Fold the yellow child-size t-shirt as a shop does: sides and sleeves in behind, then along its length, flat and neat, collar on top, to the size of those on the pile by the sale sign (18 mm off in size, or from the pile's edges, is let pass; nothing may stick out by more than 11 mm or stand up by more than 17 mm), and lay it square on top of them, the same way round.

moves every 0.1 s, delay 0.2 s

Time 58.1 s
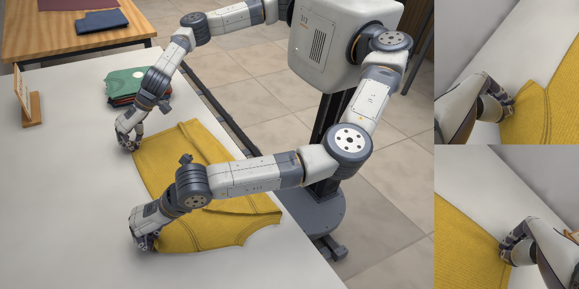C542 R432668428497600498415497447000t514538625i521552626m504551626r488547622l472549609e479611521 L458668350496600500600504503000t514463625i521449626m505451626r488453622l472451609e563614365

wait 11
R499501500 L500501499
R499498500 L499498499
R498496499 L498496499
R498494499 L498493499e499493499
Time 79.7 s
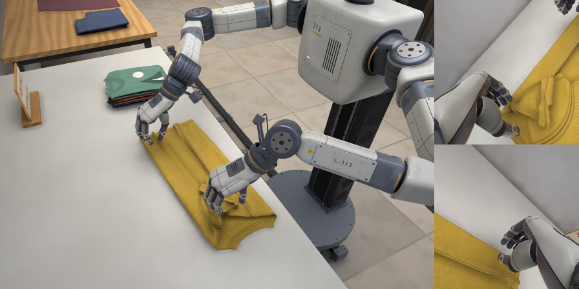C542 R452653422493600496415492449016t515531625i521562626m504562625r487563622l472564609e483606520 L501650363492600498599508515044t510499624i521441625m504440626r488440622l472438609e606609336

L499500503501518499500
L499500502500518500500
L499500503500518500500
L499500503500518500500
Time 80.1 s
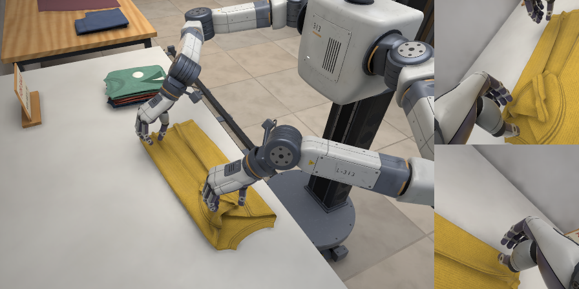C542 R452653422493600496415492449016t515531625i521562626m504562625r487563622l472564609e483606520 L500650364493600501599507486044t510499624i521441625m504440626r488440622l472438609e607608336

L498500503500518500500
L499500502500518500500
L499500502500518500500
L499501502500518500500
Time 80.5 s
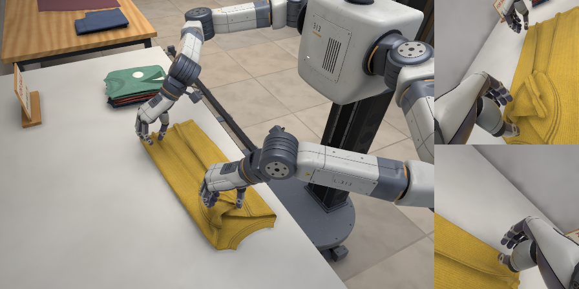C542 R452653422493600496415492449016t515531625i521562626m504562625r487563622l472564609e483606520 L500650365493600502592507461044t510499624i521441625m504440626r488440622l472438609e604608336

L498501502500518500500
L499501502500518500500
L499502502500518499500
L499502502500518499500e486499503
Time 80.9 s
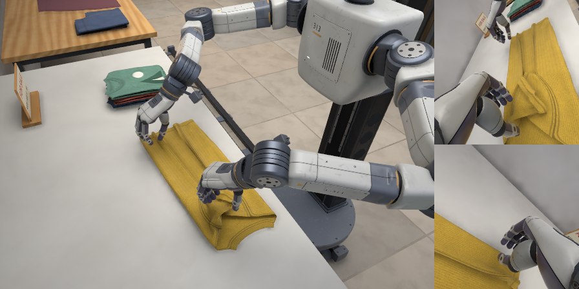C542 R452653422493600496415492449016t515531625i521562626m504562625r487563622l472564609e483606520 L499650366494600504578507438044t510499624i521441625m504440626r488440622l472438609e600610338

L498503502500517500500
L498502502500517500500
L499503502500517500500
L499503502500517500500
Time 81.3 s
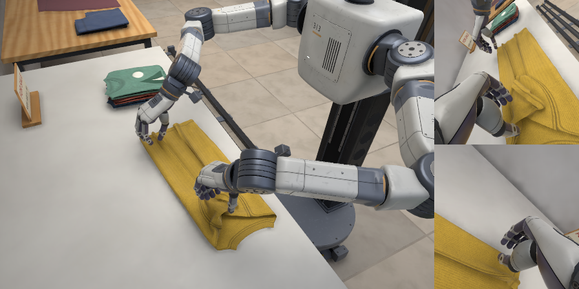C542 R452653422493600496415491449016t515531625i521562626m504562625r487563622l472564609e483606520 L499651367496600506560507420044t510499624i521441625m504440626r488440622l472438609e594611339

L498504502500517500500
L498504502499517500500
L498503502499516500500
L499504502500516499500
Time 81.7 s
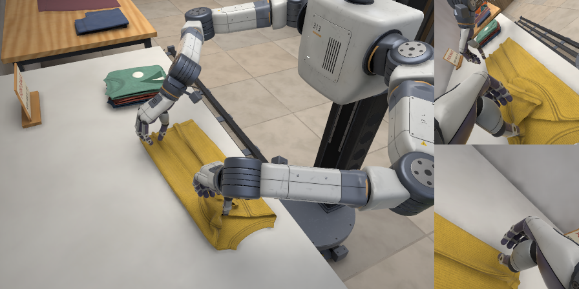C542 R452653422493600496415492449016t515531625i521562626m504562625r487563622l472564609e483606520 L498653368497600506538507408044t510499624i521441625m504440626r488440622l472438609e586612342

L499504502500516499500
L499504501500515500500
L499503501499515500500
L499504502499515500500
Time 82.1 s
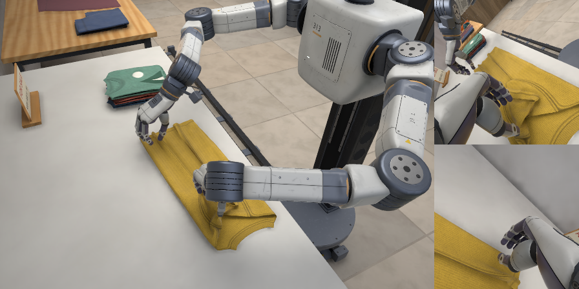C542 R452653422493600496415492449016t515531625i521562626m504562625r487563622l472564609e483606520 L498654368499600507516507402044t510499624i521441625m504440626r488440622l472438609e579613345

L498504502500515500500
L498504501500514499500
L498504501500514499500
L499503501499513500500
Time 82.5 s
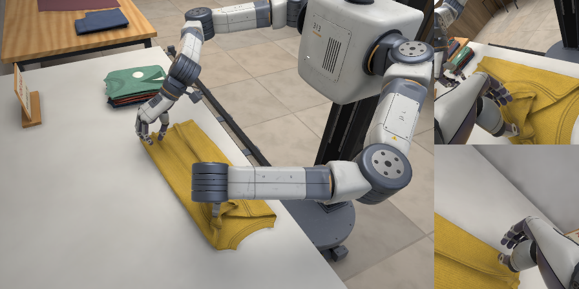C542 R452653422493600496415492449016t515531625i521562626m504562625r487563622l472564609e483606520 L497656369500600507495507400044t510499624i521441625m504440626r488440622l472438609e572613349

L500502501499508500500
hold
hold
hold
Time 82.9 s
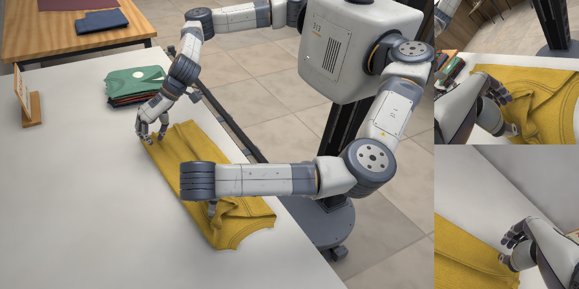C542 R452653422493600496415492449016t515531625i521562626m504562625r487563622l472564609e483606520 L497657369501600506482506402044t510499624i521441625m504440626r488440622l472438609e568612351

L499504500e500499500
L499507500e500499500
L500511500
L501514500
L500516500
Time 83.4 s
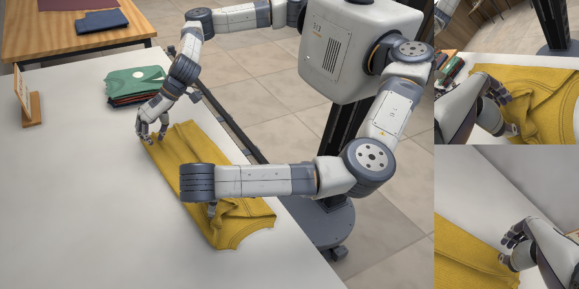C542 R452653422493600496415492449016t515531625i521562626m504562625r487563622l472564609e483606520 L497658369501600506483506402044t510499624i521441625m504440626r488440622l472438609e568612351

L499514500
L500512500
L501509500
L500505500
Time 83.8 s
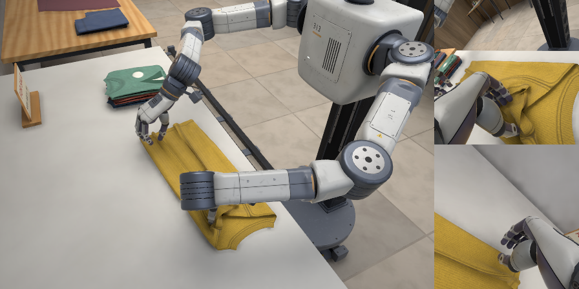C542 R452653422493600496415492449016t515531625i521562626m504562625r487563622l472564609e483606520 L497664369501600506482506402044t510499624i521441625m504440626r488440622l472438609e567614352

hold
hold
Li500496500m500496500r500495500l501494500
Lr501495500l500492501
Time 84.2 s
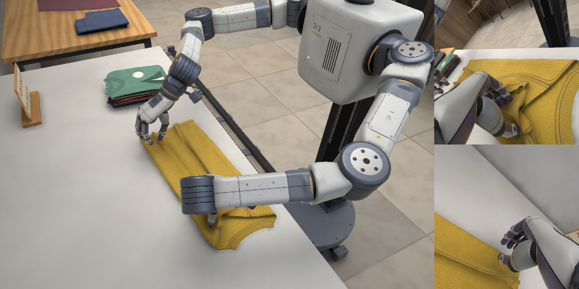C542 R452653422493600496415491449016t515531625i521562626m504562625r487563622l472564609e483606520 L497667369501600506483506402044t510499624i521441625m504441625r488440622l472438609e567616353

Li499491502m501493502r501491502l500492501
Li499491502m501491503r501491502l501492500
Li500491502m500491503r500491502l501491500
Li500491501m500491502r500491501l501491499
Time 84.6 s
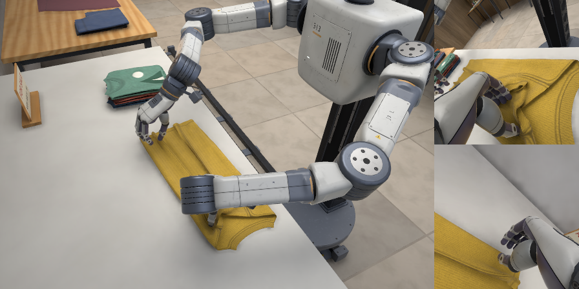C542 R452653422493600496415492449016t515531625i521562626m504562625r487563622l472564609e483606520 L497667369501600506483506402051t510499624i520433627m505434627r488431623l473429610e567616353

Li501491501m500491502r500491501l502491499
Li500490501m500490502r500491501l501492499
Li500490500m500490502r500491500l500492498
Li500490500m500490502r499491500l499492498
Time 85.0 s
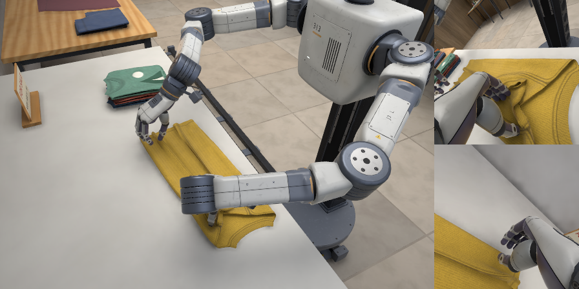C542 R452653422493600496415492449016t515531625i521562626m504562625r487563622l472564609e483606520 L497667369501600506483506402061t510499624i520422628m505425629r488419625l475417609e567615353

Li501490499m500490501r499490500l499492498
Li501490499m500490501r499490499l499492498
Li501490498m500490500r500490499l499492497
Li500491498m500490500r500490498l498493497
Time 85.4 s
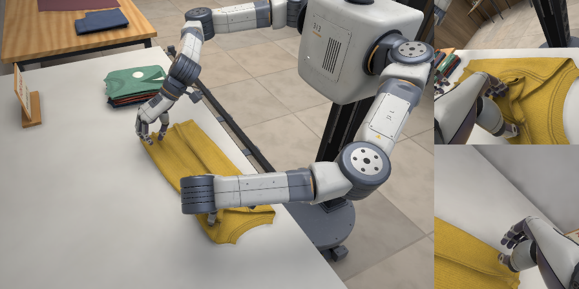C542 R452653422493600496415491449016t515531625i521562626m504562625r487563622l472564609e483606520 L497667369501600506483506402071t510499624i521411628m505416630r488409625l473408607e567615353

Li500491498m500490500r500491498l498493497
Li500491497m500490499r499491498l498493496
Li501491497m500490499r499491497l499493496
Li501491497m500491499r499491497l499495497
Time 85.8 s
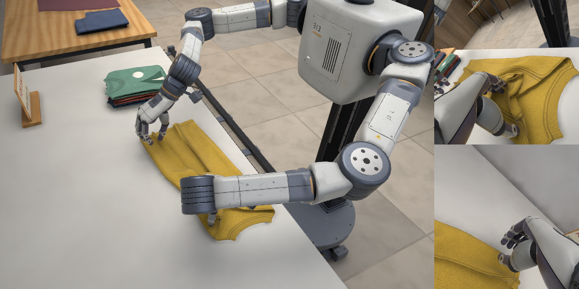C542 R452653422493600496415492449016t515531625i521562626m504562625r487563622l472564609e483606520 L497667369501600506483506402082t510499624i521398625m505406631r487397623l471399604e567616353

Li501491496m500491498r500491497l500498499
Li500492496m500492498r500493497l500499499
Li500494497m500493498l500499499
Li500499500m500493498r500498499
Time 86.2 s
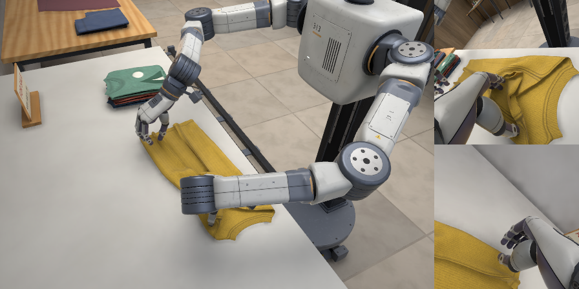C542 R452653422493600496415492449016t515531625i521562626m504562625r487563622l472564609e483606520 L497667369501600506483506402094t510499625i522386620m505394628r487384619l470393600e567616353

Li500501501m500493498l500501501
Li500499500m500494498
Lm500494497l500501501
Lm500495497l500499499
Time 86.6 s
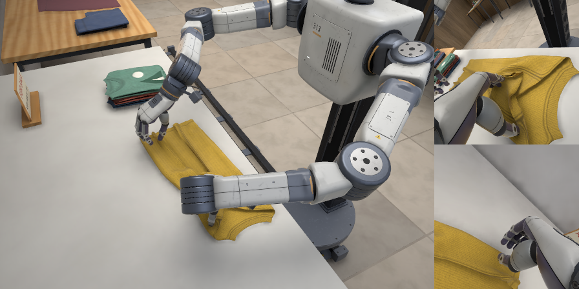C542 R452653422493600496415492449016t515531625i521562626m504562625r487563622l472564609e483606520 L497667369501600506483506402096t510499624i522384620m504387626r486382618l470393600e567616353

Lm500496498l499498499
hold
hold
Ll500499499
Lt500501499
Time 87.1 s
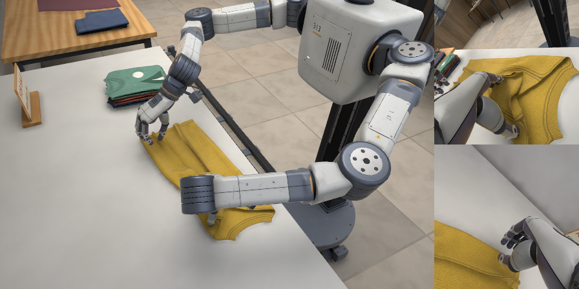C542 R452653422493600496415492449016t515531625i521562626m504562625r487563622l472564609e483606520 L497667369501600506483506402096t510499624i522384620m504381623r486382618l469391599e567616353

Lt500502499
hold
Lt500501500l500501501
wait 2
L501498500499500501500l500499499
L501496501496500501500t500501500
L501495501494500501500
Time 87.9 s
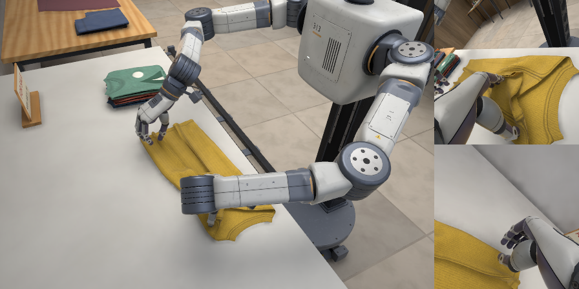C542 R452653422493600496415492449016t515531625i521562626m504562625r487563622l472564609e483606520 L497667369501600505482505402096t510501624i522384620m504381623r486382618l469391599e568615352

L501494502493500501500l500500501
L503496503494500501500t500501500
L504498503495500501500t500501500l500500501
L505499503t500501500l500499499
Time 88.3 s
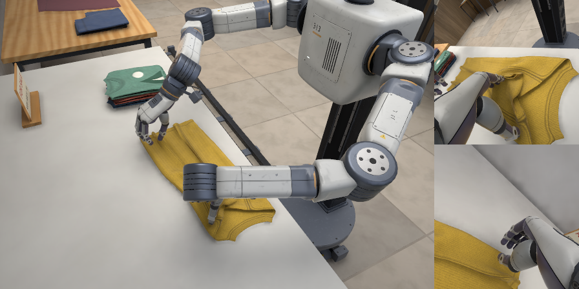C542 R452653422493600496415492449016t515531625i521562626m504562625r487563622l472564609e483606520 L498664370499600496482496402096t510502624i522384620m504381623r487382618l469390599e570614350

L506499504499500500500t500502500
L507500505
L509500506t500502500l500500501
L511500507t500502499
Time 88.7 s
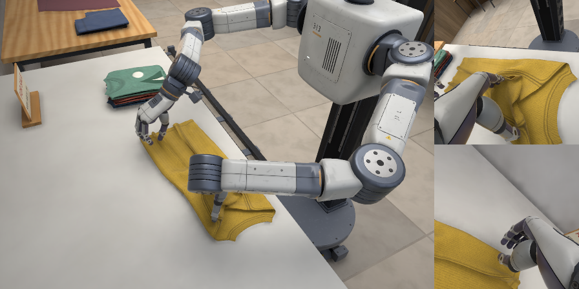C542 R452653422493600496415492449016t515531625i521562626m504562625r487563622l472564609e483606520 L500664371499600493483493402096t510504624i522384620m504381623r487382618l469390598e573614349

L512500508
L511500508t499502499e510498494
L511499508t500501500l500498499
L511495509500499500500t500500501
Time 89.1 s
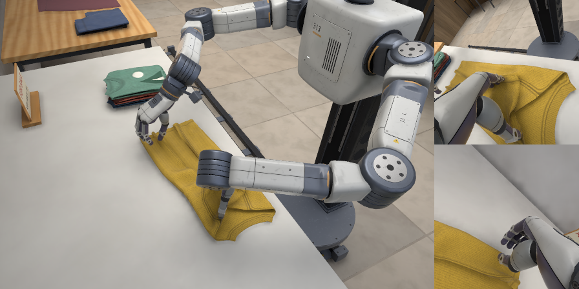C542 R452653422493600496415492449016t515531625i521562626m504562625r487563622l472564609e483606520 L504664374499600493483493402096t510506623i522384620m504381623r487382618l470392600e576615347

L512491510501497500500
L510487508502495500500t500501500
L506484507502495499500
L501483506502494499500t499502499
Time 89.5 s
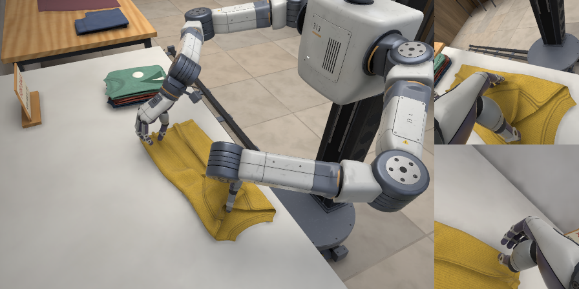C542 R452653422493600496415492449016t515531625i521562626m504562625r487563622l472564609e483606520 L509661378499600494487494401096t510506624i522384620m504381623r487382618l470390598e582613344

L498483507503493500500
L496484507504493500500
L495485507503493500500t500501500
L496489505502495500500
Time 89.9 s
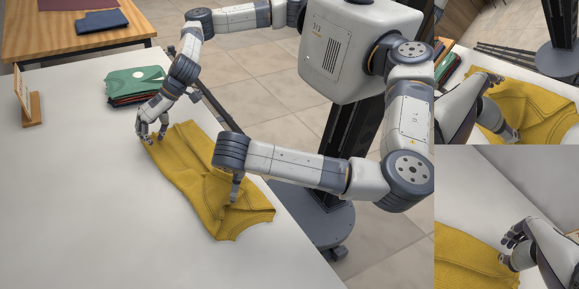C542 R452653422493600496415492449016t515531625i521562626m504562625r487563622l472564609e483606520 L509654381500600498496498400096t509508623i522384620m504381623r487382618l470390598e583612343

L498495503
hold
hold
Lt500501500
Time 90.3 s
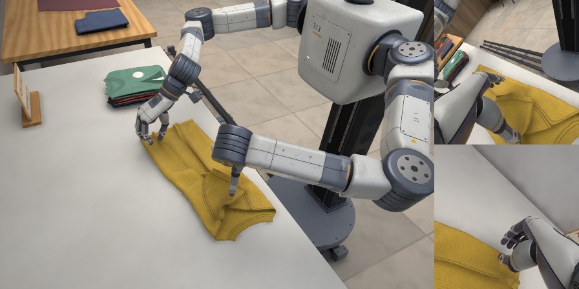C542 R452653422493600496415492449016t515531625i521562626m504562625r487563622l472564609e483606520 L508651383500600500500500400096t509509623i522384620m504381623r487382618l470390598e583611343

B500495500
B500484500
B500469500
L498499503 B500456500
B500446500
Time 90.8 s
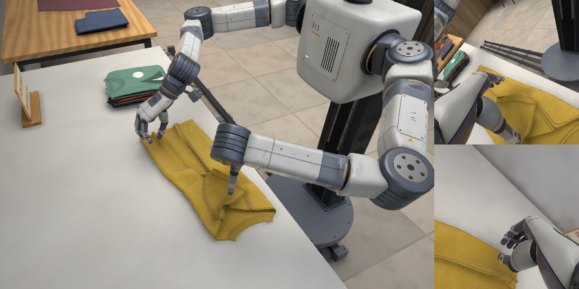C542 R450653425492600496415492448016t515531625i521562626m504562625r487563622l472564609e482606523 L507651386500600500500500400096t509510623i522384620m504381623r487382618l470390598e582611345

B500441501
B500439501
B500441501
B500447500
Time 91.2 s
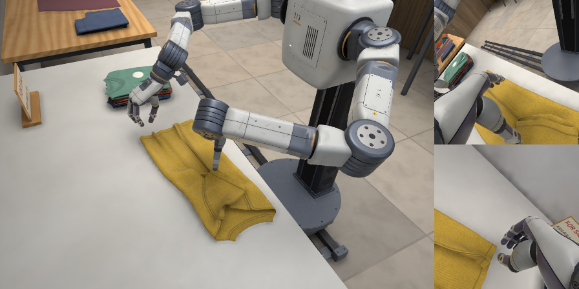C542 R440653446493600496415492448016t515531625i521562626m504562625r487563622l472564609e473606542 L497651408500600500500500400096t509510623i522384620m504381623r487382618l470390598e573611365

B500457500
B500469500
B500483500
hold
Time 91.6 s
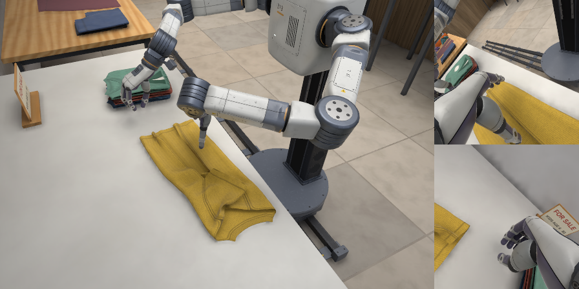C542 R430653468493600495415491448016t515531625i521562626m504562625r487563622l472564609e462606566 L487651429500600499500499400096t509510623i522384620m504381623r487382618l470390598e562611388

hold
hold
hold
hold
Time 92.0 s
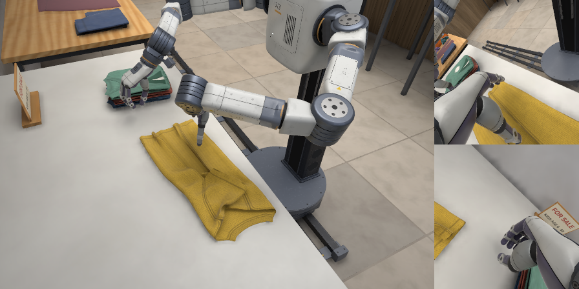C542 R430653468493600496415492448016t515531625i521562626m504562625r487563622l472564609e461606567 L487651429500600500500500400096t509510623i522384620m504381623r487382618l470390598e561611389

R504499503500496500500t500495500i500505500m500505500r500505500l500506500 L495499499500499500500t506491502i499514506m500519502r501517504l503510506 B500500500
R509498504500492500500t500492500i500507500m500508500r500508500l500508500 L491499495500497500500t506485502i499522506m500525502r501523504l503514508
R512498504500489500500t500493500 L488499494501496500500t505486501
R513498505500488499500 L486500495501496500500t501490500i500513501m499512500r500513500
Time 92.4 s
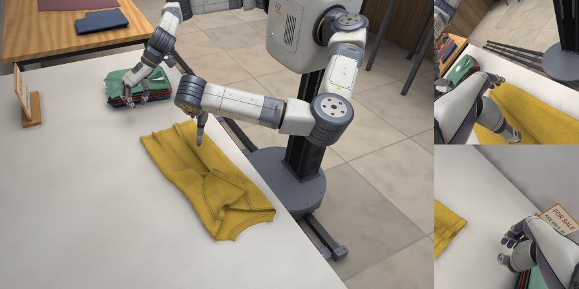C542 R431653468493600495417491445021t515529625i521565626m504565625r487565622l472567609e461606567 L485651428500600500501500400096t512505624i522391623m505391625r487391620l471395602e561611389

R513498505501487499500m500501500 L485499496500496500500t500494500i500510500m499512500r500512500l500506503
R514498505501486500500 L484499496500495500500t500494500i500510500m500512500r500512500l500509503
R516498504500486500500 L484499496500494501500t500492500i500510500m500512500r500513500l500519503
R516499504500485499500 L484499496501494501500t500491500i500510500m500512500r500512500l500513501
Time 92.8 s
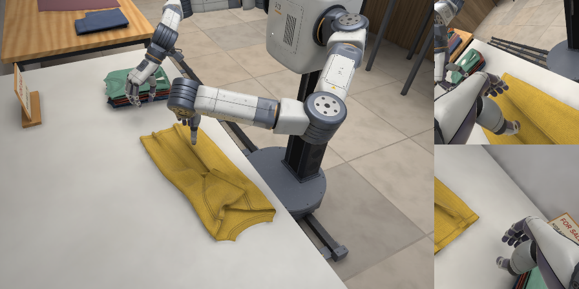C542 R438652471494600495430492429031t515524625i521569626m504570625r487571622l472572609e462606574 L478650426500600501509501400062t515491625i521413626m504414625r488414621l472408608e556611392

R516499503500484499500 L483499497501495500500t500491500i500511500m500512500r500512500l500511500
R516499502500484500500 L482500498500495500500t500491500i500511500m500505500r500505500l500503500
R516500501501484500500e500494507 L483500498500494500500t500498500m500505500r500504500l500504500
R516500501501483499500 L483500499501494501500t500497500l500504500
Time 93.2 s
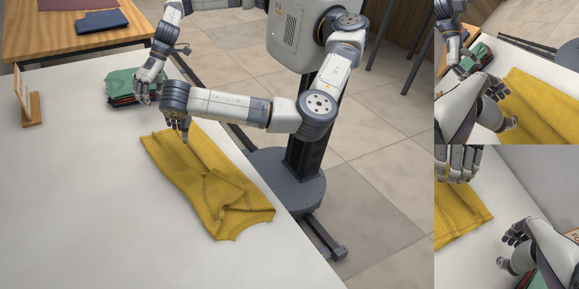C542 R444652472496600494447492415031t515524625i521569626m504570625r487571622l472572609e462606579 L471650425500600502517502401039t515480625i521427626m504427625r488428621l472424609e552611394

R516499500500483499500 L484500500501494501500t500497499i500503499
R515499499500483499500 L484500500500494500500t501490498i500505498m500503499
R514500499501482499500 L485499501500493500500t500498500i500499500m500501500
R513500498501482499500 L485500502501493500500e493496504
